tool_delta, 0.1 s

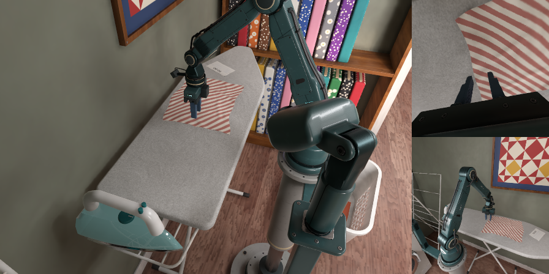R -34 663 880, 0 100 0, 31 0 95, 33. Camera 1599, 0 67 74, 100 0 0

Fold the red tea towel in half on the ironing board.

R500501515
